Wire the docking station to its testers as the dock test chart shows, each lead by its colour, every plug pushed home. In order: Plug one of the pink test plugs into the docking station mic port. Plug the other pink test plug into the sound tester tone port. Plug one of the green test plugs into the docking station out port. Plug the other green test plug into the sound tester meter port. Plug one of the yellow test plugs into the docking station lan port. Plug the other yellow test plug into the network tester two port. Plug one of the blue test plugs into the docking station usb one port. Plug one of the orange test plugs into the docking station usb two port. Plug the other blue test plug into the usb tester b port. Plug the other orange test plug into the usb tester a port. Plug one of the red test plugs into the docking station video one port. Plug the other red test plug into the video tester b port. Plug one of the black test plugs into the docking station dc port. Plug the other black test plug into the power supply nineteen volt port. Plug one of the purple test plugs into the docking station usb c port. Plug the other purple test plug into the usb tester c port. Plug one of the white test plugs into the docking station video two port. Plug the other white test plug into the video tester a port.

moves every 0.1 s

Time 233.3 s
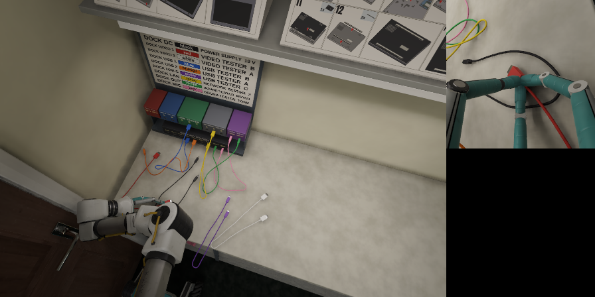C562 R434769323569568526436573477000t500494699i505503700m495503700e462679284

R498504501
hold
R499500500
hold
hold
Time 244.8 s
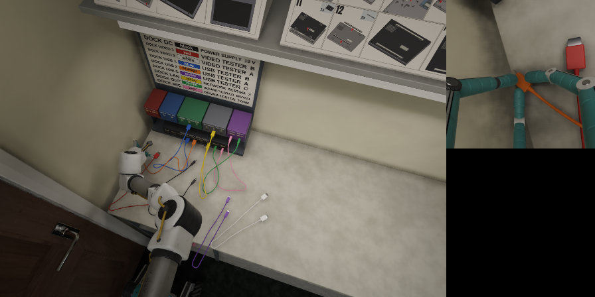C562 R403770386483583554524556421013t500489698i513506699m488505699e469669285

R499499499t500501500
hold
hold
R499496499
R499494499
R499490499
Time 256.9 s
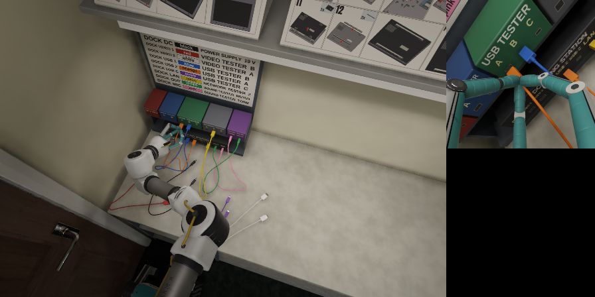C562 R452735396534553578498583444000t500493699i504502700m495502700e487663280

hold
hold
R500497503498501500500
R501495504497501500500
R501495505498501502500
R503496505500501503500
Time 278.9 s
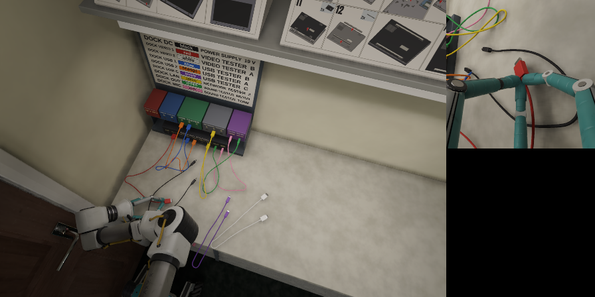C562 R434766325566563541446578468000t500493699i509504699m497502700e466683282

R505503495500480500500
R505503496500480500500
R505503496500480500500
R505504496500483500500
R505505497500486500500
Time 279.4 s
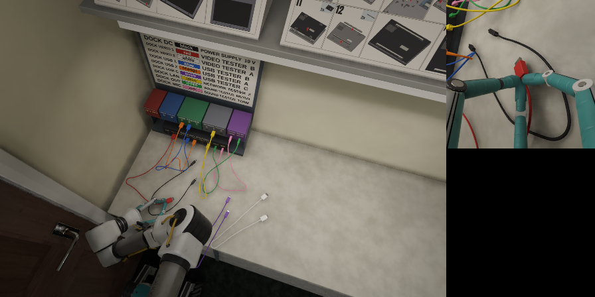C562 R436768325553563557457578455000t500493699i509504699m497502700e476677281

R503506498500491500500
R501506500
hold
R499502499
hold
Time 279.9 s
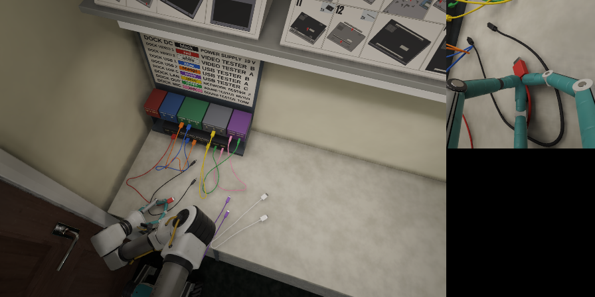C562 R437770325548563561460578451000t500493699i509504699m497502700e478677281

hold
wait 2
Rt500503499i496498499m506497497
Rt500498500i500501500m499500499
Rt500493501i504503501m492504500
Rt500491501i506503501m489506500
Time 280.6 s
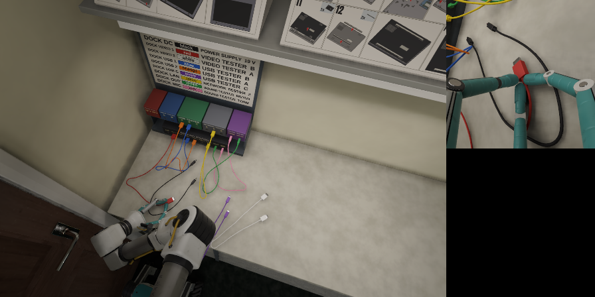C562 R437770325548563561460578451009t500488699i510506699m493504699e478677280

Ri506503500m490506500
Ri503501500m495503500
Ri501501500m499501500
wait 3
R498500500500503499500
R498500501500510499500
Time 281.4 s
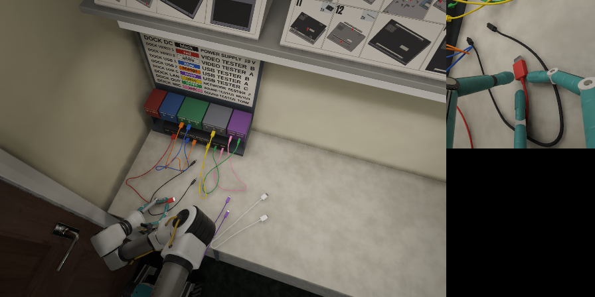C562 R437770325549563561460578452020t500483700i514508699m486508699e478677281

R497500502500517500500i500501501e482511502
R497500503500520500500
R497500503500521500500
R498500502500521500500
R498501501500518500500m500502501
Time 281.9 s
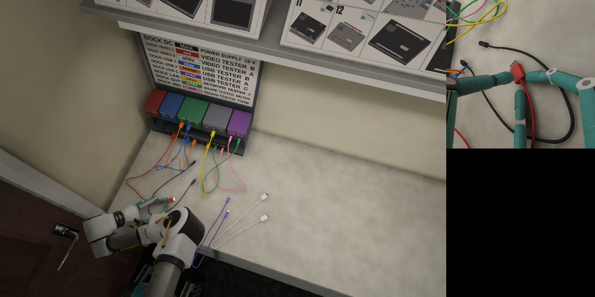C562 R437770325564563545448578465019t500483700i513507699m486507699e470683281

R499500500500511500500i501503501m500502501
hold
R500500499i502504501m500503501
Rm500503500
Rm500504500
R500501502500503500500i503504500
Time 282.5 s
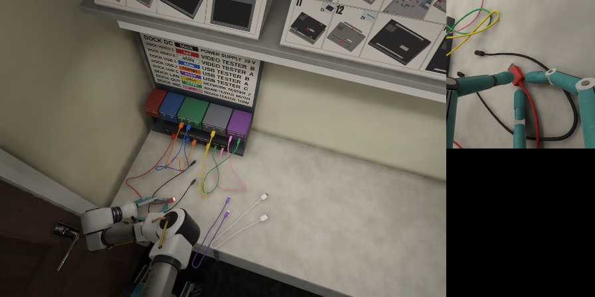C562 R437770325568563538445578470018t500483700i513507699m486507699e467685281

R500501505500508500500i503505501
R500502507500511500500i503505501m500504501
Rm499504501
hold
Ri500506501m496505502
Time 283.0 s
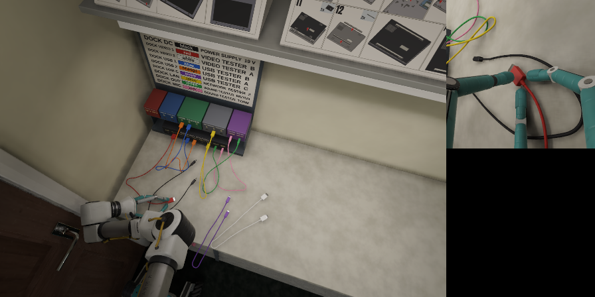C562 R437770326571563531442578476019t500483700i516506699m489507698e464686281

hold
Rm495505503
Rt500501499i500507501m496504502
R502503501t500506500i496501501m501499502
R502504501500501500500t500505500i496500501m502499501
R503505501t500505500i495500500m503498500
R502503501t500505500i495500500m505499500
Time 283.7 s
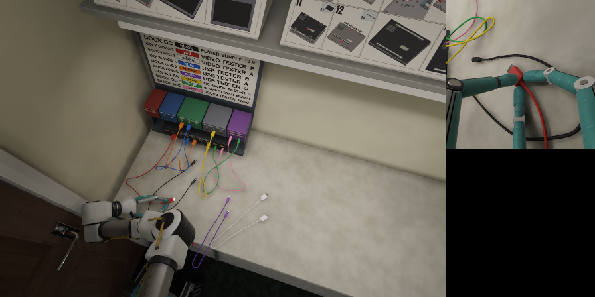C562 R437771326572563530442578476010t500489700i512503699m490503699e464687280

Rt500505500i495501501
Rt500501500m500503501
Rt500504498i496502499m504501499
Rt500506498i494501498m507499498
Rt500506498
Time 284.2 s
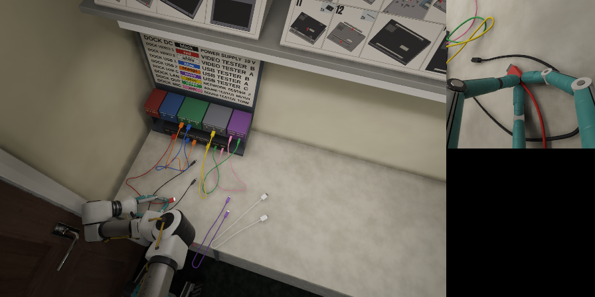C562 R438771326572563530442578476005t500492699i510502699m492502699e464687280

Ri493500498
R501500500
R501497500
R501494500
R500490500
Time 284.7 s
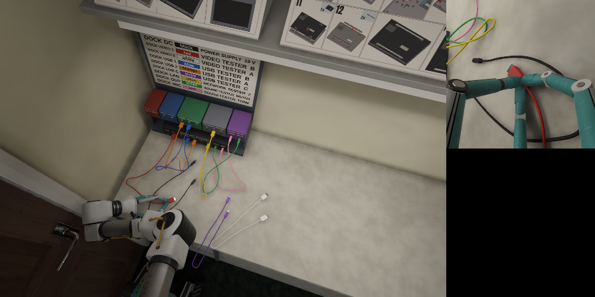C562 R438771326572563530442578476000t500495699i507503698m494503699e464686281

R499486500t500503499
R498484499t500503499e502486505
R499487499t500503501i498499501m503498500e500486506
R499492499
Rt500504501m504498501
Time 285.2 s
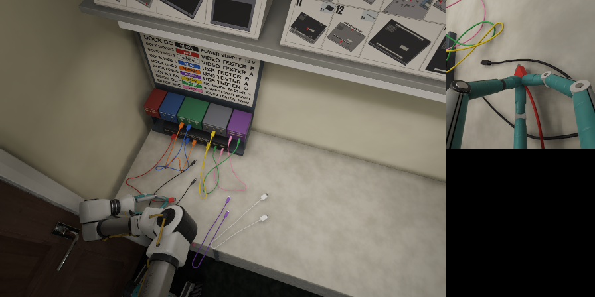C562 R438766326572563530442578476000t500495700i507504700m494503700e465682282

Rt500506500i495497500m505497500
Rt500506499m507496499
Ri494496499m508495498
Ri493495499
Ri495497498m506496497
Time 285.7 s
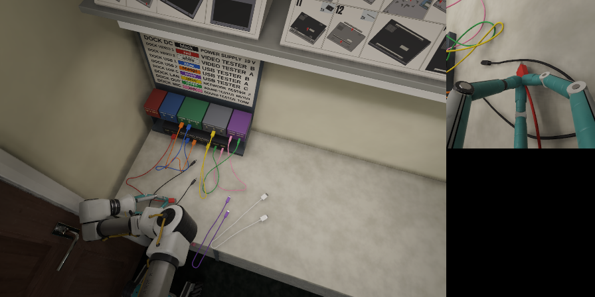C562 R438765326572563530442578476000t500496701i506504702m494504702e465682282

R495494502500495499500t500510496i490494495m512493494
R489486506501488498500
R483478509501481498500m512493495
R481474511502478498500
R481473513502477498500
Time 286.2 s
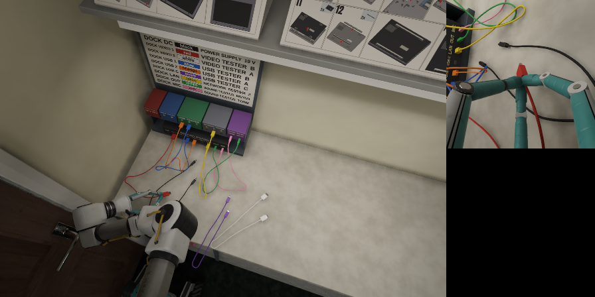C562 R432758331564561546450579465000t500497701i506504701m495504701e466676284

R483474515502477498500
R484472520502476497500
R483469526502476497500
R483466532503477497500
R483464538504477498500
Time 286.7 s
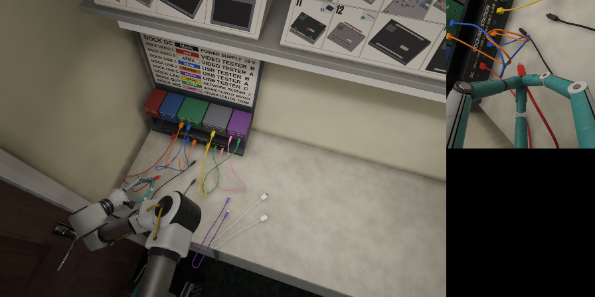C562 R425747341548557566466582454000t500497701i506504701m495504701e469662286

R487462544504477498500e515459500
R491461550504476498500
R500464554505479499500e531477492
R509471556506483501500e540498487
R521480557508489503500e541515485
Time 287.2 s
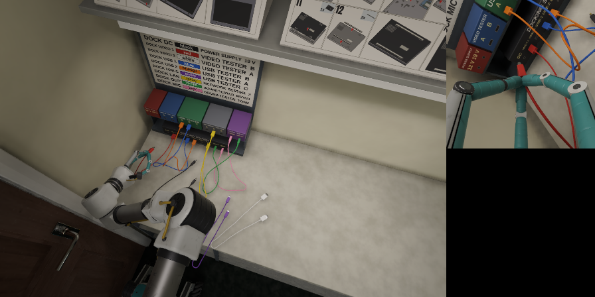C562 R422730367524551583483586452000t500497701i506504701m495504701e479650285

R531489556509493504500e538519484
R536497552509495505500e532528485
R536501547508497505500e529528484
R530505539506498504500e518523489
R522506531504499503500e507515495
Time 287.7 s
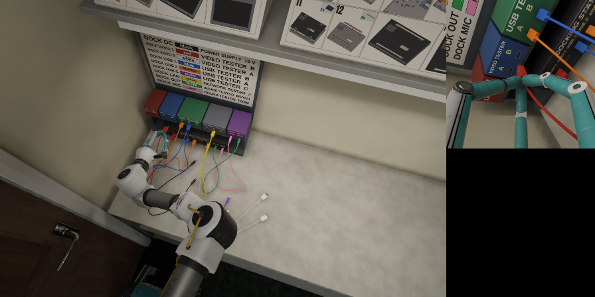C562 R437729389516543589480590461000t500497701i506504701m495504701e491659279

R512507523
R507506517
R503504511
R501502506
R499500502
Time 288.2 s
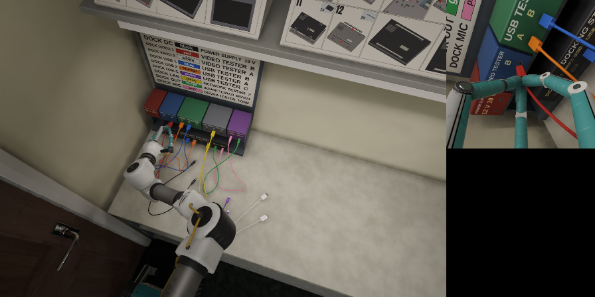C562 R440731395516542590480590462000t500497701i506504701m495504701e491662279

hold
hold
hold
hold
hold
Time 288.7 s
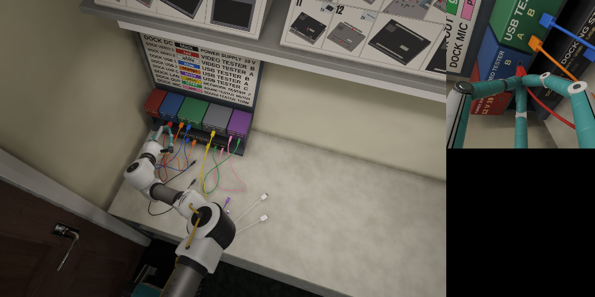C562 R440731395516542590480590462000t500497701i506504701m495504701e491662279

hold
hold
hold
hold
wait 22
R500501499504500505500
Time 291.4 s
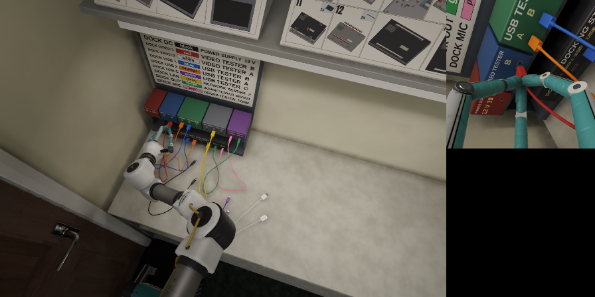C562 R440731395515542590480590462000t500497701i506504701m495504701e491662279

R501502498507500510500
R502505498510500514500
R502504499511501514500
R501505499511501515500
R501505499511500515500
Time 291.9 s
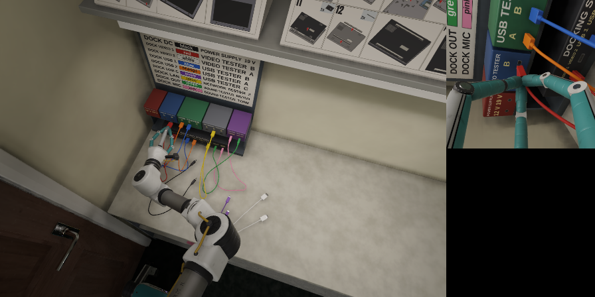C562 R440733396509531595461588475000t500497701i506504701m495504701e495672274

R501504499511500515500
R501504498510500513500e503522490
R501502499507500509500e501514494
R500501499504500505500
R499500499
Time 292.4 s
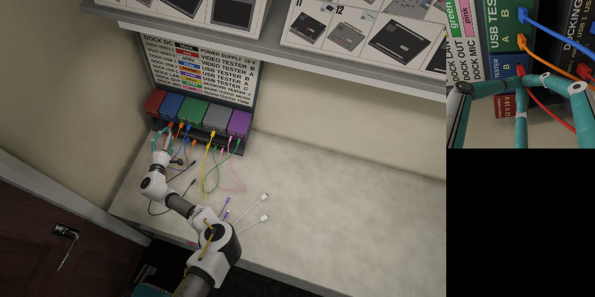C562 R441734396505521598447584485000t500497701i506504701m495504701e496680271

hold
hold
hold
hold
hold
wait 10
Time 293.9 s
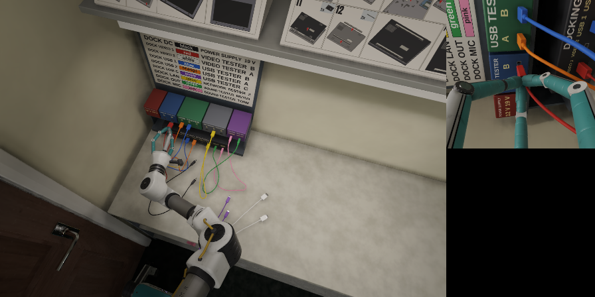C562 R441734395505521598447584485000t500497701i506504701m495504701e496680270

hold
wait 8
R499499500502500505500
R499500500504500510500
R500501500506500514500
R500501500506500515500
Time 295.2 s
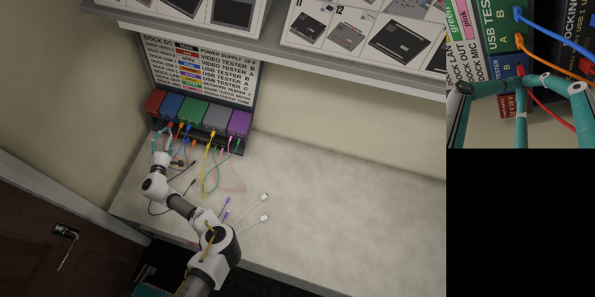C562 R441734396504518598440579488000t500497701i506504701m495504701e496683269

R500501500506499516500
R501501500506499515500
R501501500504499510500
R500500499502500505500
hold
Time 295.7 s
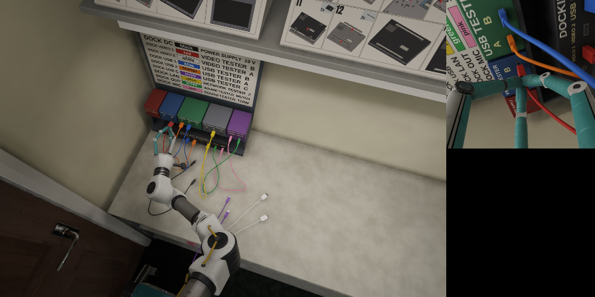C562 R441735396500511599426567493000t500497701i506504701m495504701e497689266

hold
hold
hold
hold
R499499501500499498500
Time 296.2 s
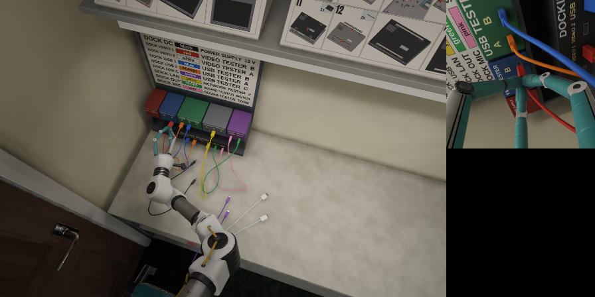C562 R441735396500511599426567493000t500497701i506504701m495504701e497689266

R499500503500498497500
R499500505e498495504
R498500505
R497499504
R497499503
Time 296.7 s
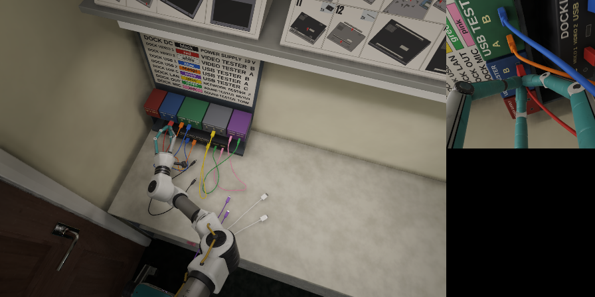C562 R441735398499511599428568492000t500497701i506504701m495504701e496688267

R499498502
R500498502m510493496
R500498503i491494497
R500498504
hold
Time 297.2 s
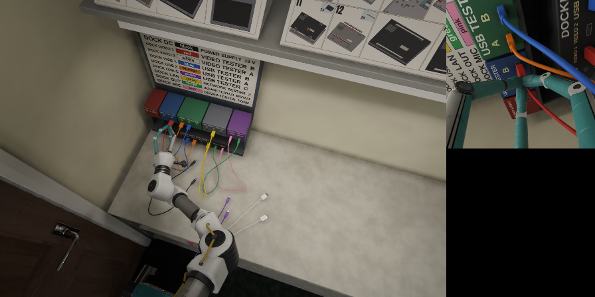C562 R441735398499511599428568491000t500498701i505505701m495505701e495688268

hold
Ri491493496m511492495
hold
hold
R501496502498499495500
R502494502495497491500
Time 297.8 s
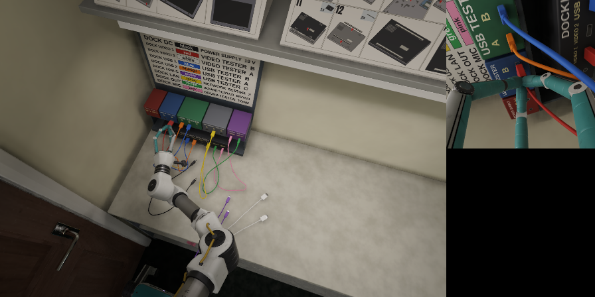C562 R441735399498513599430570490000t500498701i505505700m495505701e495687268

R502493503494497488500
R501495503494498488500
R501497503497500494500
R501498503500500500500
R502499503502501506500
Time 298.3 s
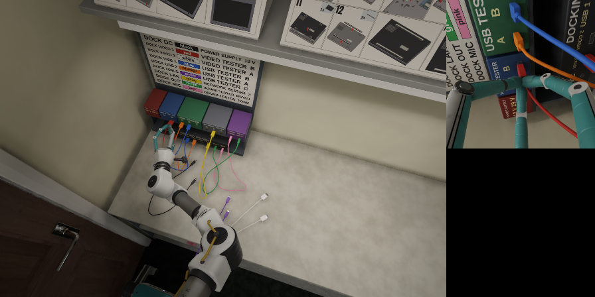C562 R441734399497519598437576484000t500498701i505505700m495504701e497682269

R503499503503501507500
R502500502
hold
hold
hold
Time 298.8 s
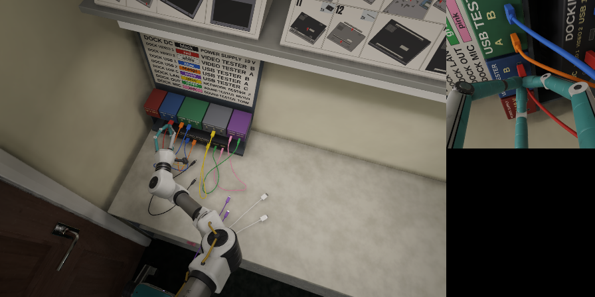C562 R441735399496516599432572486000t500498701i504505700m495505701e497685268

R502498504500500500500
R503498506500500501500
R504498508501500503500
R505499509502501503500
R505499510500501499500e495497505
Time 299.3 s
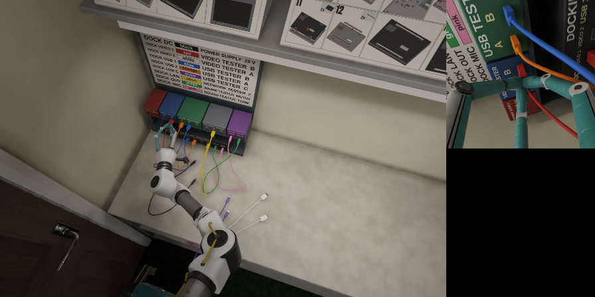C562 R442735400496516599431571486000t500498700i504506699m495505701e497685268

R503498511499501494500
R504497512499501495500
R504498514501501500500
hold
hold
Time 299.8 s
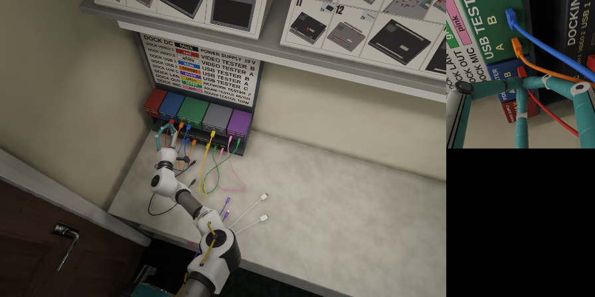C562 R442735401496517599432572485000t500498700i504507699m495505701e496684269

R503498513
hold
hold
R501498510t500506498i494492499m509493497
R499498506t500497499i501496500m501497498
R497498501t500487500i509501501m492502499
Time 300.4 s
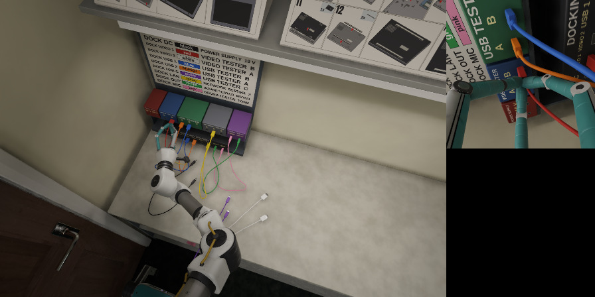C562 R442735401496517599432572485000t500495700i504506698m494504700e496684269

R496498497500501499500t500484500i512503501m489505499
R495496496496501494500i514504502m490506500
R495495496492501488500i512505502m495503500
R495494498488501484500i504502501e499470513
R495495498487501483500i499500500
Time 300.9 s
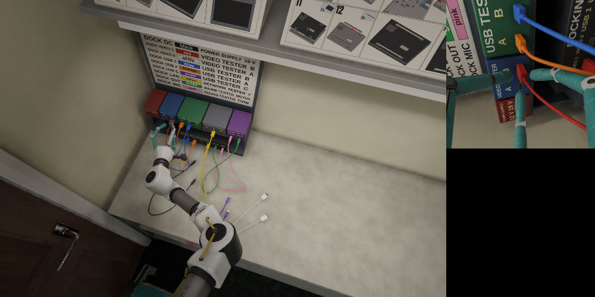C562 R441734400500526596442579479026t500481700i519510700m484509700e497679271

R495495499486501483500
R495495499486501482500i498499500
R495494499486502482500
R495493499486502482500i499500500
R494492498486502482500e480472515
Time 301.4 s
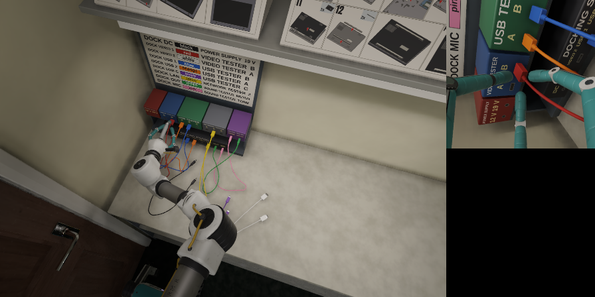C562 R440733400511544589464585463025t500481700i516509700m484509700e492664278

R494490498486502482500e478476514
R493489496486502482500e477477513
R494488497487502483500
R495491497490501488500
hold
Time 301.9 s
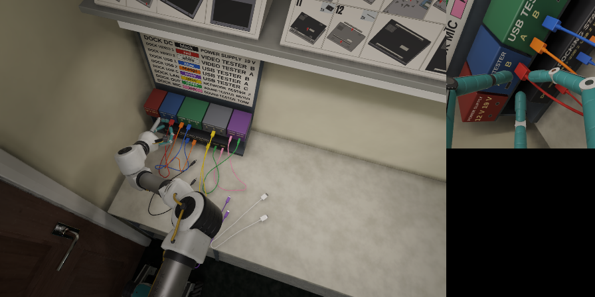C562 R439730398524555580483583448025t500481700i516509700m484509700e482654283

hold
hold
hold
R498494487499500500500t500502500i499499500m501499500
R497489473498500501500t500506498i494496498m506496498
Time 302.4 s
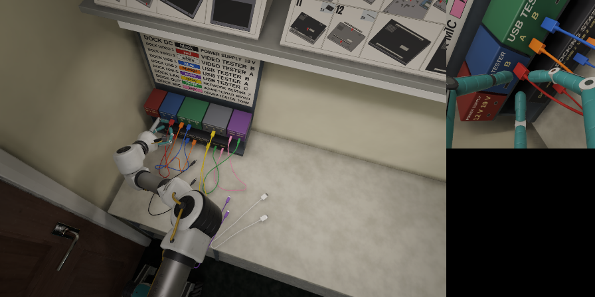C562 R439729396525556579483583446023t500483700i515509700m484509700e482653283

R496484457497499501500t500502500i498499500m502499500
R497483448496499501500
R499486442495499501500
R503490439495499501500e529481484
R510498438494499501500
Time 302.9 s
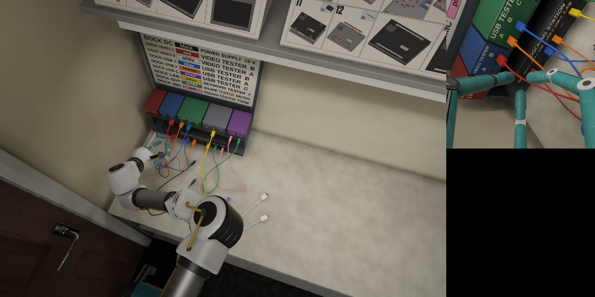C562 R439724375523561576483579442019t500484700i513508700m486508700e494645278

R516504439494499501500
R521509440494499502500
R523512440495499502500
R525515441494499502500
R525519445494499501500e540522466
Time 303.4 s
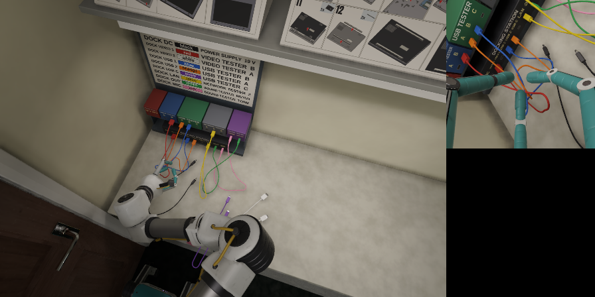C562 R449730346519568571482573435019t500484700i514508700m486508700e510643266

R523530458495499501500e535538467
R519543472495499501500e527549471
R514553492496500500500
R510557508496500500500
R507552523497500500500
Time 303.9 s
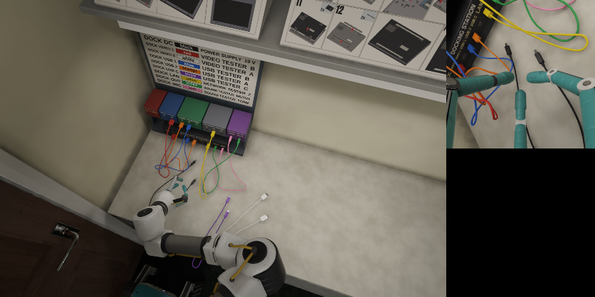C562 R456748338518573567481569430019t500484700i514508700m486508700e519660257

R508544530497500501500
R507533530
R506523525498500501500
R503513515
hold
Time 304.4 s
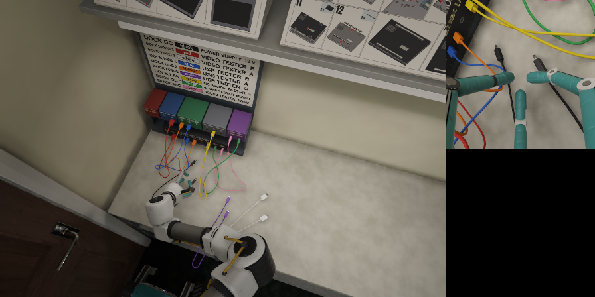C562 R460763349517575564480566427019t500484700i514508700m486508700e515667260

hold
hold
hold
R502500509500502500500
R506502520500504500500
R509504532500506500500
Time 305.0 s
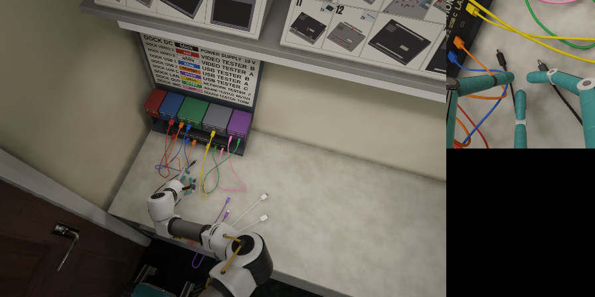C562 R461763352518575563479566428019t500484700i514508700m486508700e514667261

R510505538500508500500e481502516
R507504539500508500500
R503503536500508500500
R501503530500507500500
R500504524501505499500
